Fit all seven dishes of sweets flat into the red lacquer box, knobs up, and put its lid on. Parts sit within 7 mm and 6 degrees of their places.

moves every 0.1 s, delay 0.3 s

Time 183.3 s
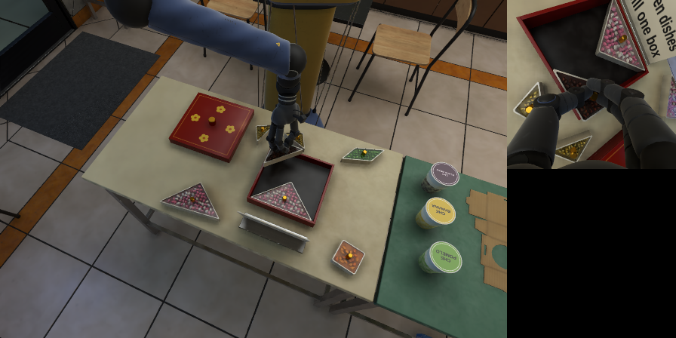C561 R526727396500590456420474446000t500491674i515501674m485519678e430599416

R500501501499500500500
R500504501
R501506501499500500500
R501506501
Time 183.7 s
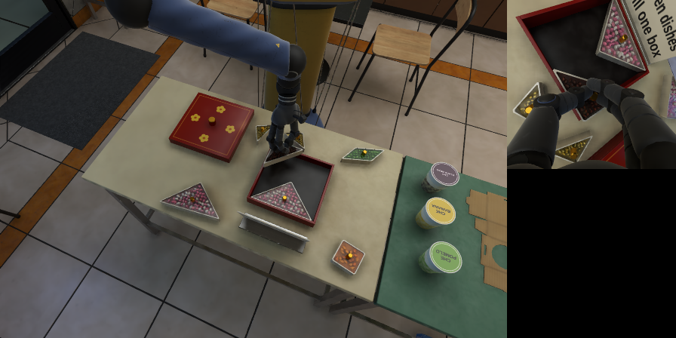C561 R526728396500590456420474446000t500491674i515501674m485519678e430599417

R501506501
R501506501
R501508502
R501510504
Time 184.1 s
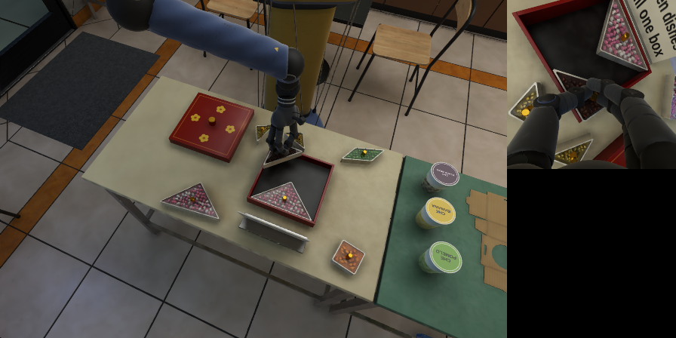C561 R526731396500590455420473446000t500491674i515501674m485519678e430602417

R501511504
R500510504
R500508503
R501506502
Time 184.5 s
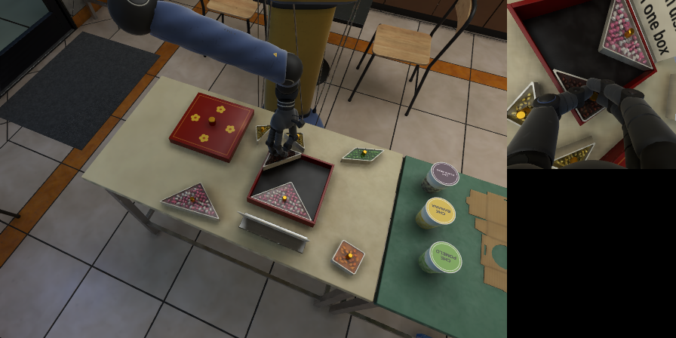C561 R526735397500589455420473446000t500491674i515501674m485519678e430605418

hold
hold
hold
R500500501t500513494i500493497m500483494
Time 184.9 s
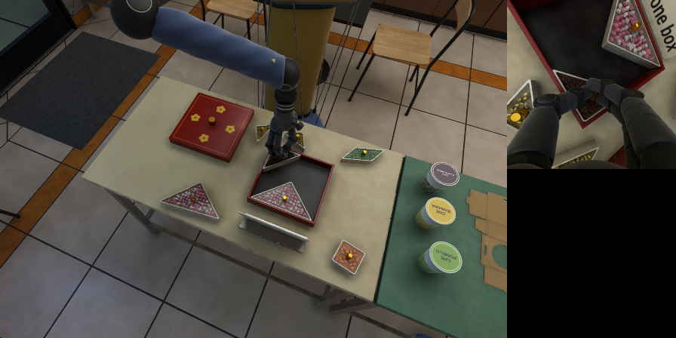C561 R526740397500589455420473446000t500491674i515501674m485519678e430609419

Rt500505498i500498499m500494498
Rt500499500i500501500m500501500
R500499501t500498500i500502500m500502500
R500495501t500496500i500503500m500503500
R500490501t500496500i500504500m500504500
R501482501t500487501i500515502m500509500
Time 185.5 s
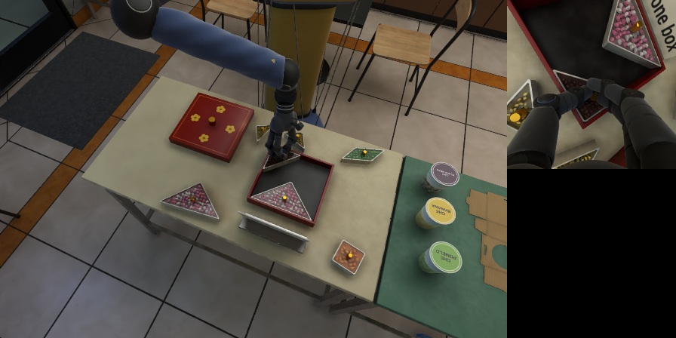C561 R526740397500589455420473446000t500490675i515502675m485520679e429609419

R501477501t500487501i500518502m500505499
R499475499500501500500i500516502m500501499
R494477496500503500500t500496501i500510502m500497500
R483485491500508500500m500497500e492485504
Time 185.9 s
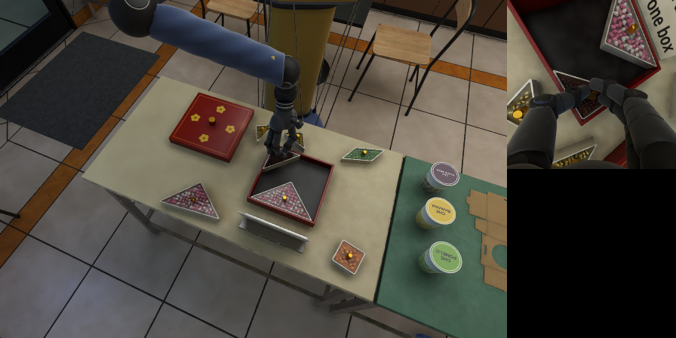C561 R525736397500589455420473446010t500484675i515507675m485525679e429606419

R473492485499513500500
R466496480499516500500
R462497477499517500500
R461498477499518500500
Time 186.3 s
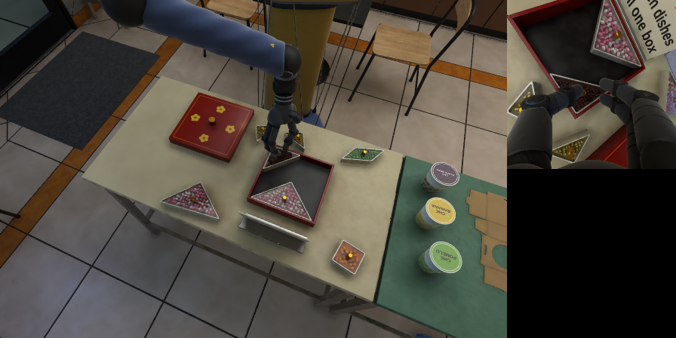C561 R521727395498589455417474451028t500474676i515523678m485526678e426599419

R461498478499518500500
R461498478499518500500
R460499477499518500500e489497509
R460499477499518501500e491497506
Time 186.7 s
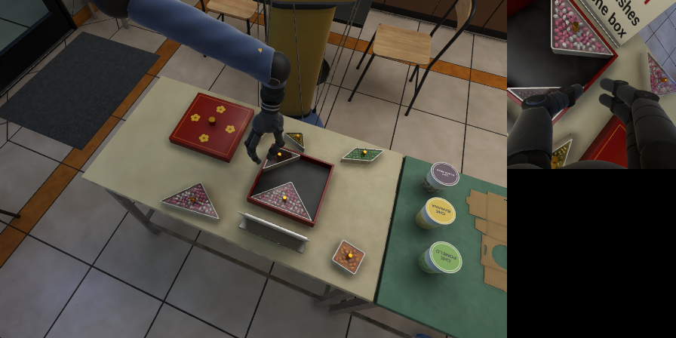C561 R505726385488589456407474474028t500474677i515524678m485525678e419597423

R459498477499518501500e492497506
R460498478499518500500
R460498478499518500500
R460498478499518501500
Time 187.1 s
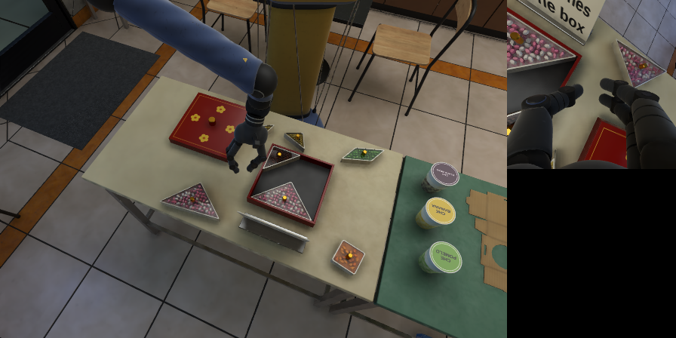C561 R487727375477589460403475500028t500474677i515524678m485525678e414595426

R459498478499518501500
R460498477498518501500
R460498477498518501500
R463502479499516501500e503503498
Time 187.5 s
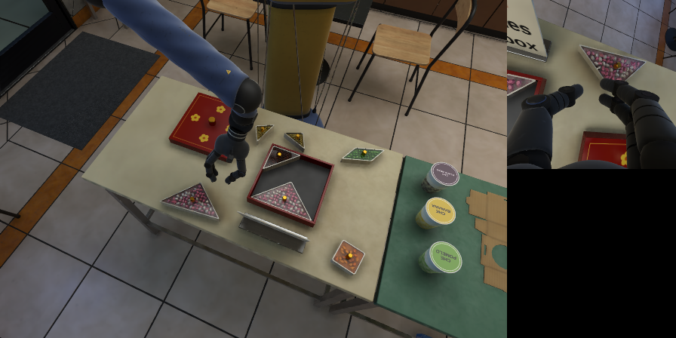C561 R468726365467588467407475527028t500474677i515524678m485525678e411594429

R468507483499514501500
R478511488499510501500
R488513494499506501500
R495510498
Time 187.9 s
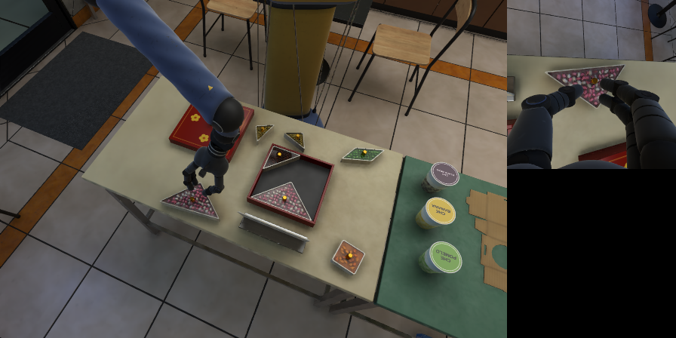C561 R450727355459588476417475550028t500474677i515524678m485525678e410595429

R499507500
R502503501
hold
hold
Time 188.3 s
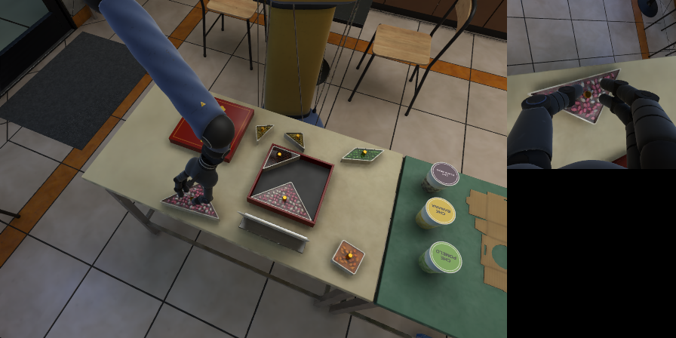C561 R443733351456587480423475559028t500474677i515524678m485525678e412599428

hold
R502508502500500499500t500505500i500495500m500495500
R503518502
R502518501t500505500i500495500m500495500
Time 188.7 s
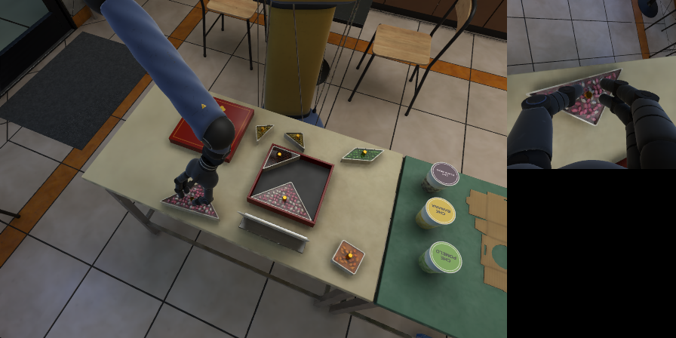C561 R443734351456587479423475559028t500474677i515524678m485525678e413599428

R501512501t500505500i500495500m500495500
R501506502t500505500i500495500m500495500
R500505503t500504501i500495500m500499500
Rt500503501i500495500
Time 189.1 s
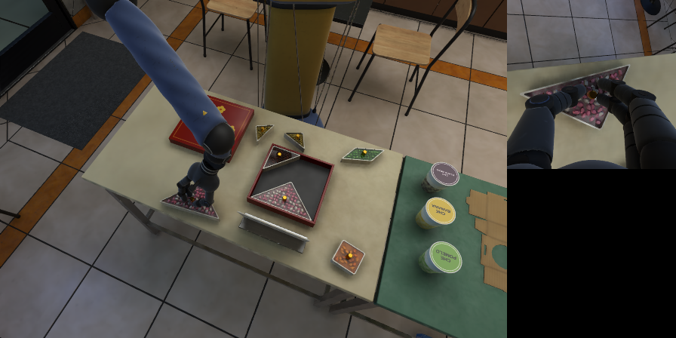C561 R444741351456588479423475559017t500480676i515519678m485520678e414603428

Rt500502501i500495500m500500499
Rt500502501i500495500
Rt500497501i500495500
Rt500501500i500497499m500495499
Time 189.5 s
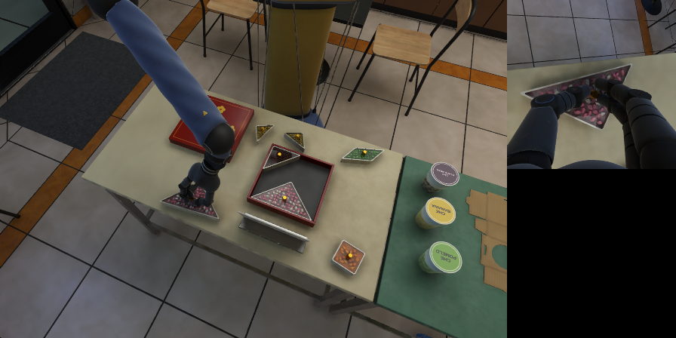C561 R444741351457588479423476559007t500488675i515513678m485521679e414604428

Rt500509496i500492496m500488496
R499502502t500517491i500486492m500482493
Rt500519490i500486493m500480493
Rm500481493
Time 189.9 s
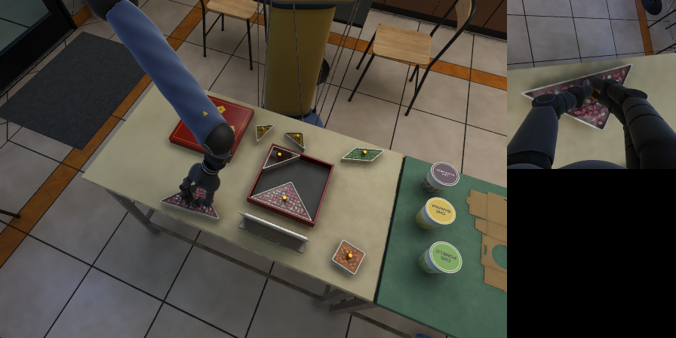C561 R444742351457588479423476559003t500489675i515508678m485521678e414604428

hold
Ri500492496
R499500502
R499497502
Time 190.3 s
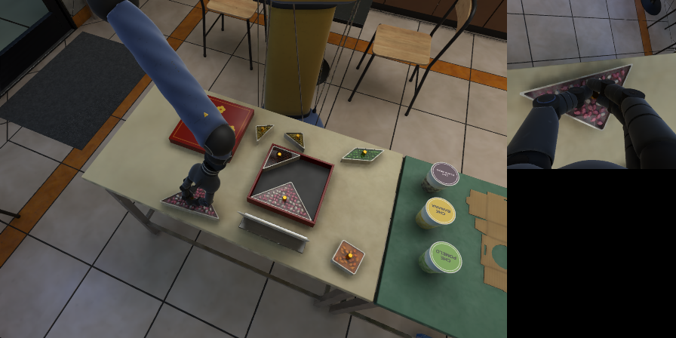C561 R444742351456588480423475559000t500491674i515501674m485520677e415604428

R500492502500500500500
R500485501501500501500
R501480501502500501500t500516493i500493497m500482494
R502478501502500501500t500518491i500492496m500481493
R502478501502500502500
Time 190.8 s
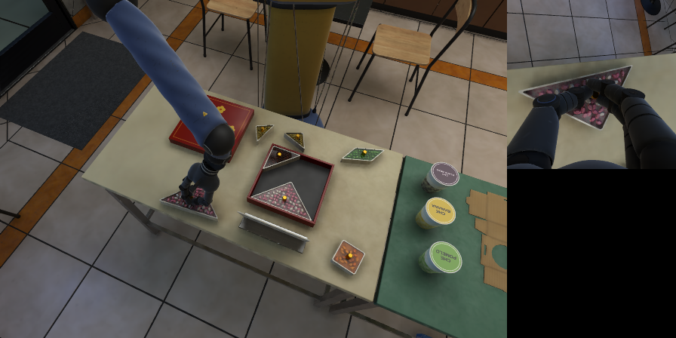C561 R443741351456588480423475558000t500491674i515501674m485520678e414604428

R502482500t500518490i500490495m500479492
R501488500
R500494501501501500500
hold
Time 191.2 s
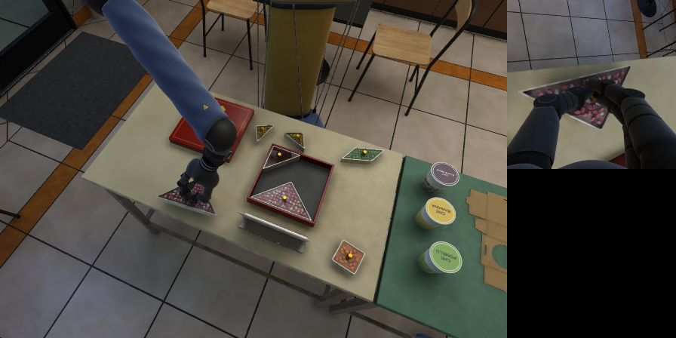C561 R444732351455587482423472558000t500492674i515502675m485520678e414599427

hold
R504493504500499501500e504493496
R508488508500497501500e503485496
R517482516500494500500e500478498
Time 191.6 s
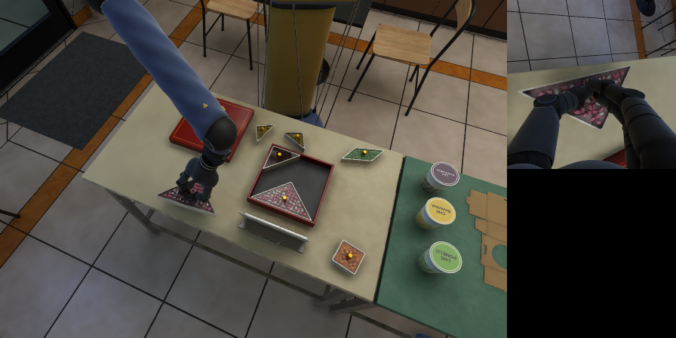C561 R443731351455588483424471558000t500492674i515502674m485520678e414598427

R525479526501490500500
R533481533501487500500
R538485535500485500500
R540492533500484501500
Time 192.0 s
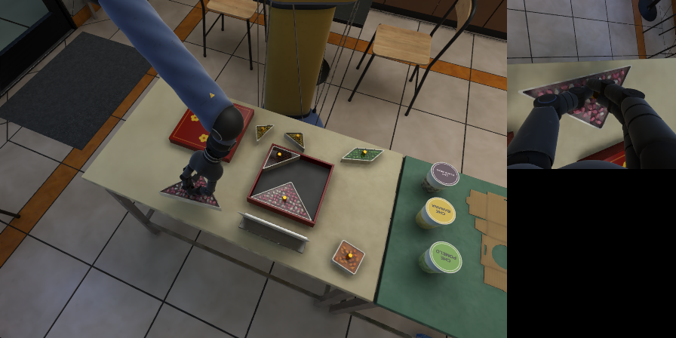C561 R448726356455587480420471553000t500492674i515502674m485520678e415591426

R541497530501484501500
R542499527501484500500e507500494
R542499524501483500500
R541498521501484500500
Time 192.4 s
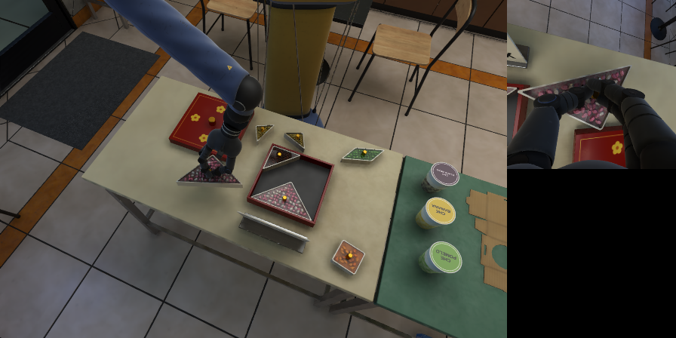C561 R464721370461587470410471533000t500492674i515502674m485520678e413587427

R543498518501484500500
R543498514500484500500
R543498512500484500500
R542498508501484500500e515503492
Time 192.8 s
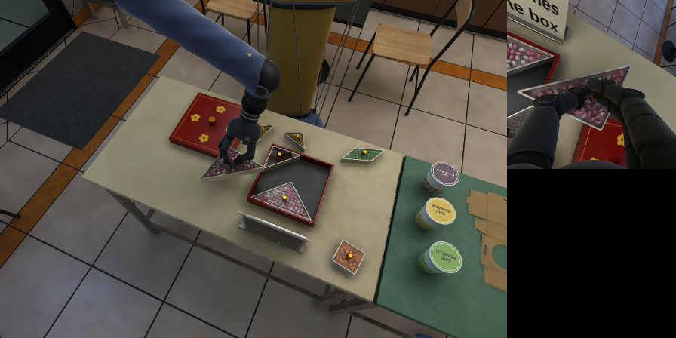C561 R482721379469587462405470509000t500492674i515502674m485520678e418588423

R544498505501483500500e513502491
R544498501500483500500e513503492
R543498499500484500500e508513496
R544498496500484500500e506516497
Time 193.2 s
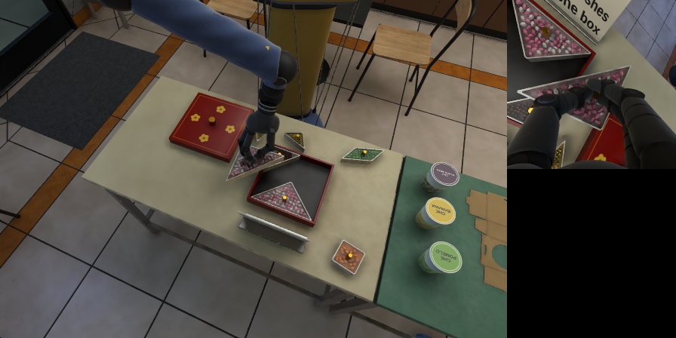C561 R501722383479587456406470485000t500492674i515502674m485520678e426589418

R543499493500484499500e507509497
R545499489500483499500e508504495
R544498486500483499500e509502496
R544497483500483500500
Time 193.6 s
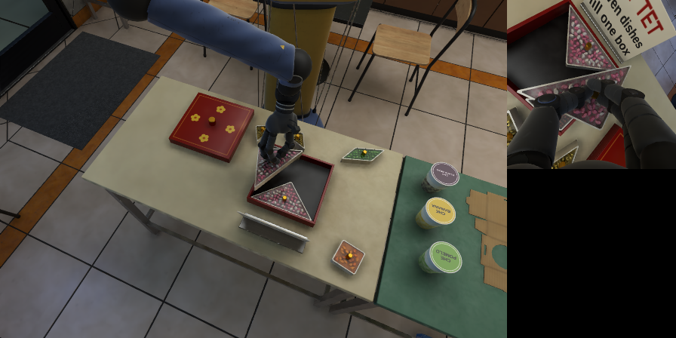C561 R520722381490587452412470463000t500492674i515502674m485520678e433593415

R544497479499483500500
R541501478500485499500e513497493
R536504479500487499500e515494492
R526507484499490499500
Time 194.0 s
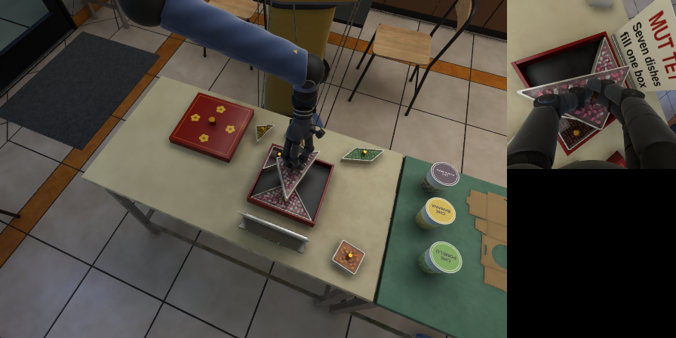C561 R540722374502588452425469442000t500492674i515501674m485520678e441594411

R516509491500494499500
R506508497500497499500
R501505500
hold
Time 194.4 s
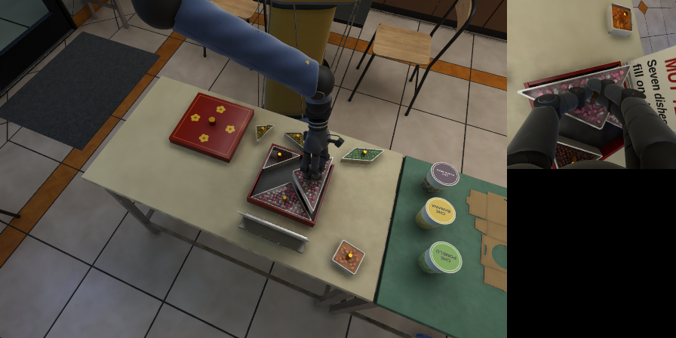C561 R554726366510587453436469430000t500492674i515502674m485520678e449593407

hold
R501498501
hold
R501499501
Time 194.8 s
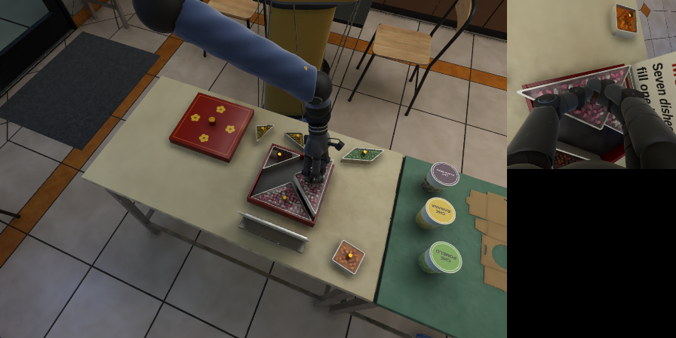C561 R554728366512587453437470429000t500492674i515502674m485520678e449596407

R500501501499501500500
R500503501498501501500
R500505501498500501500
R501506501
R501506501t500518491m500478491
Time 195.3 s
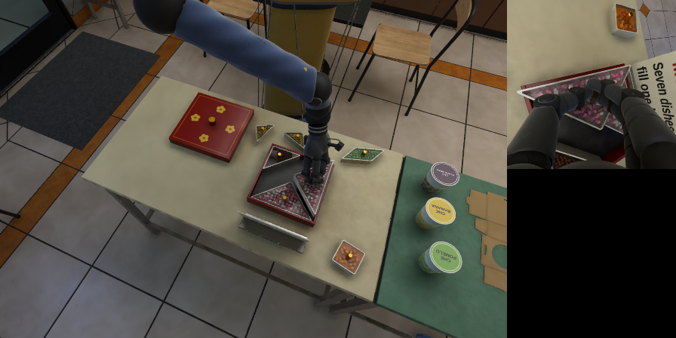C561 R554729365512587452436470429000t500492674i515502674m485520678e449596407

R501505501
R501507500
R502510499
R502511498
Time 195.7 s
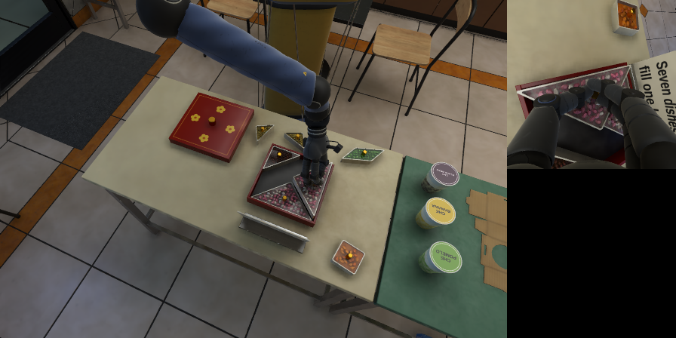C561 R554733365511586451436468430000t500492674i515501674m485520678e450599407

R501510498
R501508500
R501505501
R501502501
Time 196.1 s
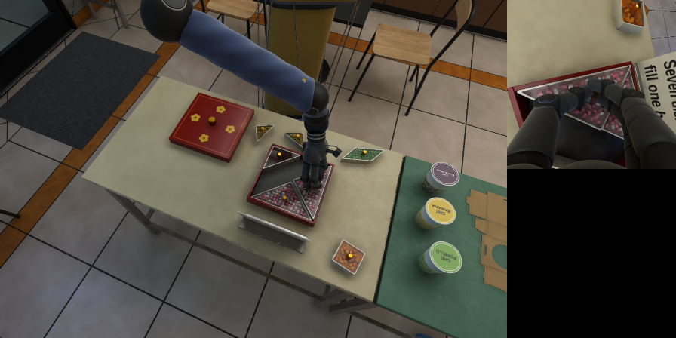C561 R555738364511586451436468430000t500492675i515502674m485520678e451602407

hold
hold
R501502501t500509496i500495498m500488496
Rt500499500i500499500m500499500
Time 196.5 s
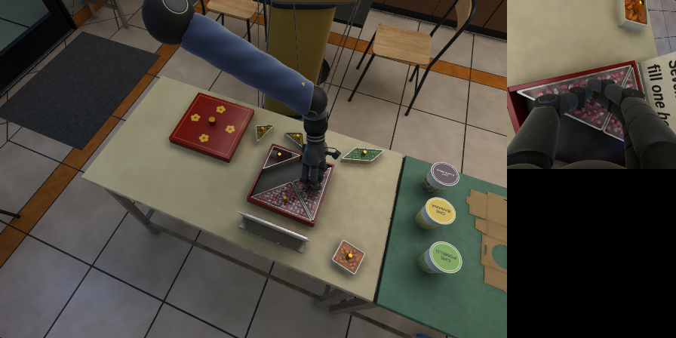C561 R555740364511586451436468430000t500492674i515502675m485520678e451604408

Rt500498500i500501500m500501500
R500500500t500497500i500502500m500502500
R500497501t500496501i500504500m500503500
R501492501t500489501i500513501m500507499
R501483501t500483502i500515502m500509499
R502476501t500487501i500516502m500505499
R504475504t500494501i500511502m500499500
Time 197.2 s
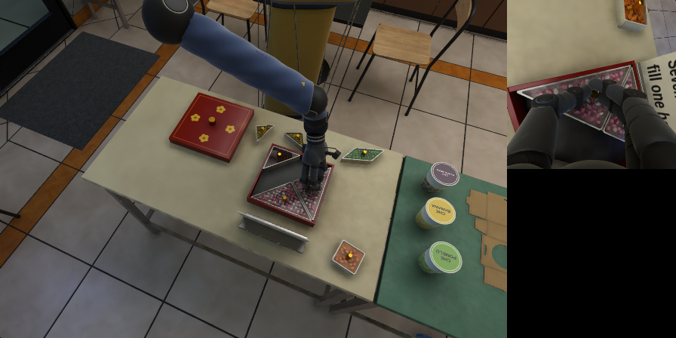C561 R555739364511586451436468430004t500488675i515505675m485523679e451604408

R509478507501499500500m500495500
R518484513501498500500
R528490519501497500500
R536495524502495500500
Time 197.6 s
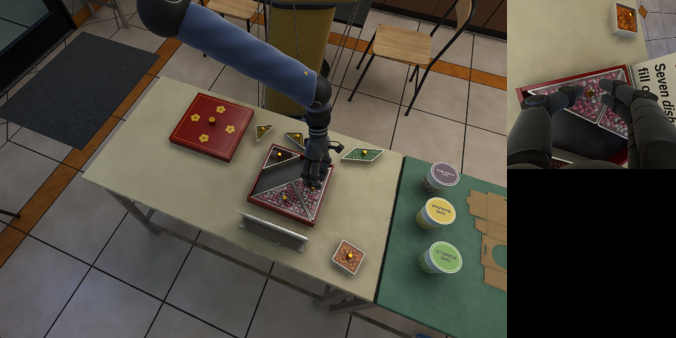C561 R555730365512586451437468429029t500474676i515522677m485528678e450599407

R541498528502494499500t500499500i500501500
R542499529502494499500
R542500529502495499500
R541499529502495500500
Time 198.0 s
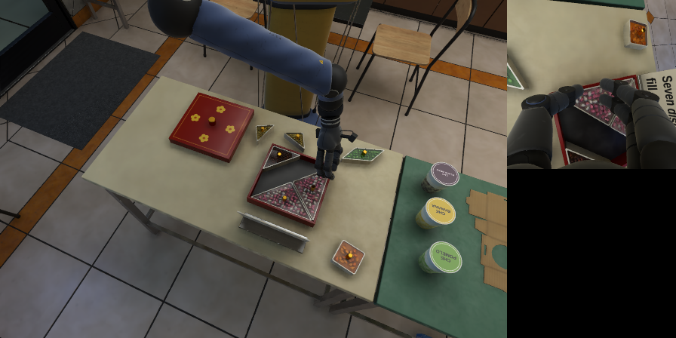C561 R568727373515587454441471425027t500475676i515524678m485525678e457597405

R542499530502494500500
R543499529502494499500
R542500529502494499500
R539504527502495499500
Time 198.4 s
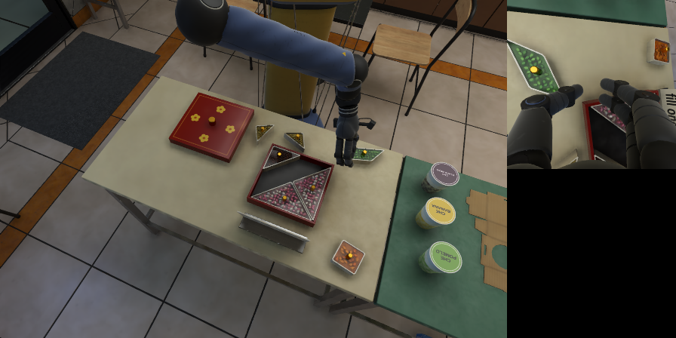C561 R586727386520588458447473419028t500474676i515524678m485525678e471600402

R533508523501496500500
R523512516501497500500
R514514511501498500500
R506512506
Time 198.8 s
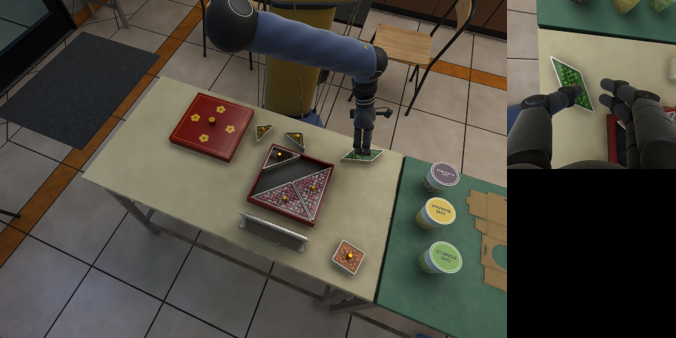C561 R603728398524589462453476415029t500474676i515524678m485525678e486604400

R502507502
R501503501
R501501501
hold
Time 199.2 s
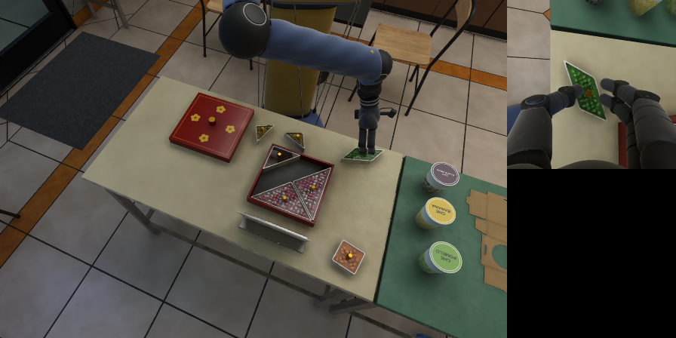C561 R609734402525590463456477413029t500474676i515524678m485525678e493609400

hold
R501507501500499499500t500504500i500496500m500496500
R501515501
R501516501t500504500i500496500m500495500
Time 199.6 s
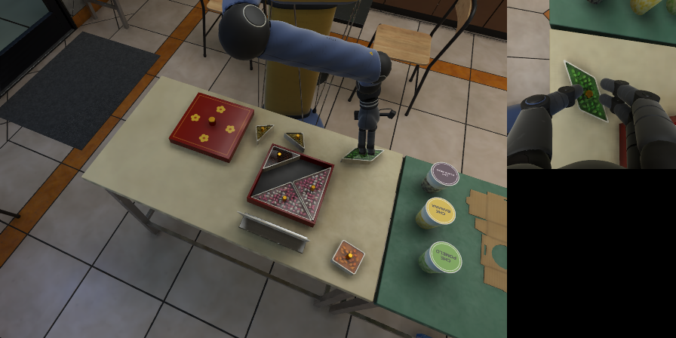C561 R609735402525590463456477413029t500474676i515524678m485525678e493609400

R501512501t500504500i500496500m500495500
R501507501t500504500i500496500m500495500
R500504501t500503501i500496500m500501500
Rt500503501i500496500
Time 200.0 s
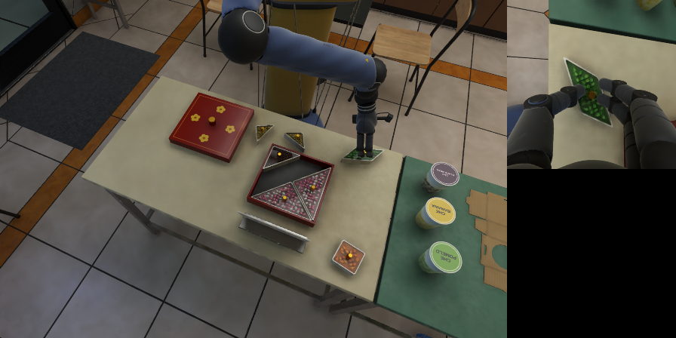C561 R609740401526590464456478413020t500478676i515521678m485520678e493613401

Rt500502501i500496500m500500499
R500503500t500503501i500495500m500499500
Rt500502501i500495500
Rt500502501i500495500
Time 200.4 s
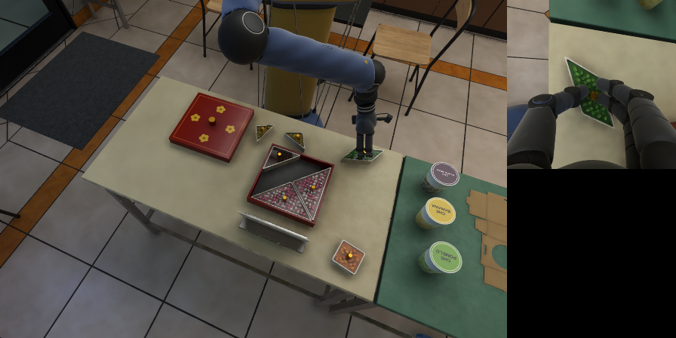C561 R609741402526590464456478413012t500484676i515516678m485521678e493614401

Rt500497501i500495500
Rt500498501i500500499
Rt500506497i500495497m500492497
Rt500515494i500489495m500485495
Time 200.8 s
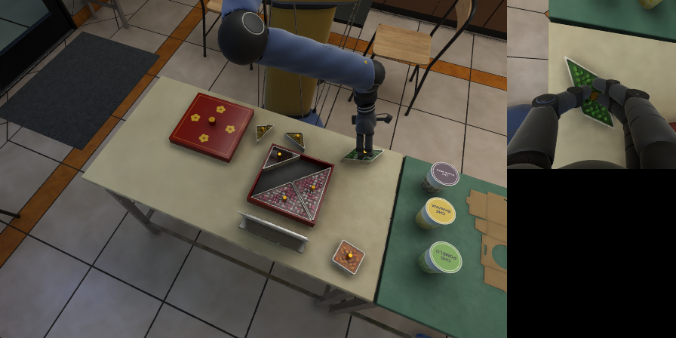C561 R609741402526590464456478413005t500489676i515510678m485521678e492614401

Rt500521490i500485493m500481493
Rm500481493
R500499501i500490495m500480492
R500496501
R501492501500500501500
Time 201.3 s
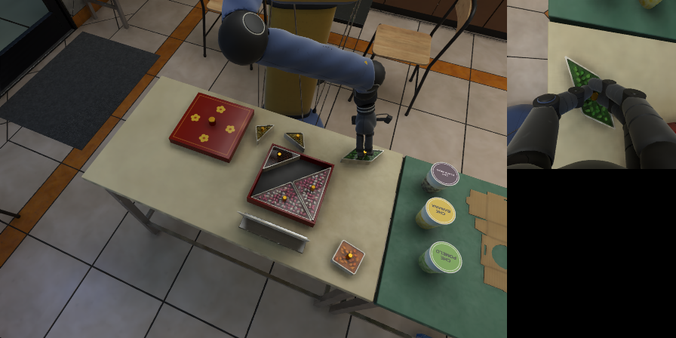C561 R609742402526590464456477413000t500491675i515503675m485520678e493614401

R501486501499500501500t500516492i500492497m500481493
R501481502498500502500t500512494i500495498m500484494
R501479501t500510496i500497499m500486496
R502481501499500502500t500512494i500495497m500484494
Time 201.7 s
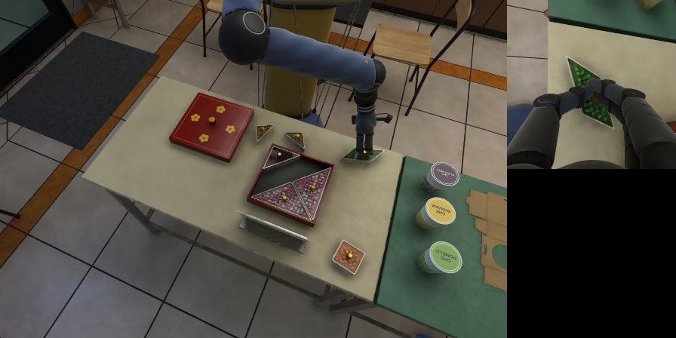C561 R609740402525590464456477413000t500492674i515502674m485520678e493613401

R501486501t500515492i500493496m500482493
R502489501499500501500t500517491i500491495m500480492
R501493501t500518490i500491495
Rm500479492
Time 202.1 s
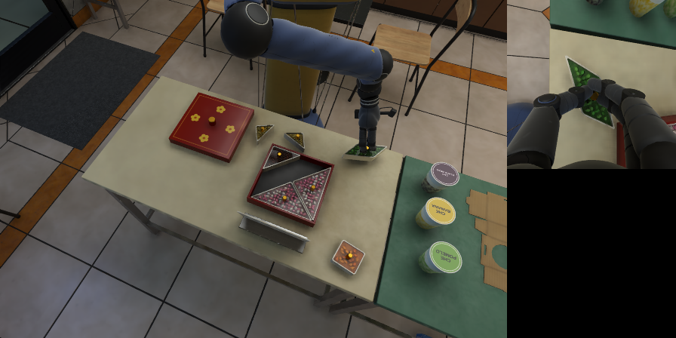C561 R609733402524589462457474413000t500491675i515502675m485520678e495608400

Ri500491496
Rt500518491
hold
hold
